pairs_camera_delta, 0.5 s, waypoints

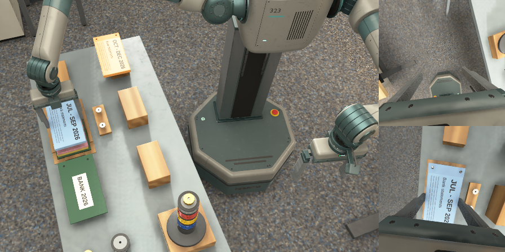R -435 -23 1328, -3 54 84, 94 -28 22, 105. L 365 134 1074, -3 54 84, -99 9 -9, 128. Base. Camera 1986, 4 -54 -84

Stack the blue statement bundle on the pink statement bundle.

R: position x=+0 y=+4 z=+5 rotation rx=-0.1 ry=-0.1 rz=+0.0 grip=-10 | L: position x=+0 y=+0 z=+0 rotation rx=-0.1 ry=-0.1 rz=+0.0 | base forward=+0 left=+0 turn_left=+0.0
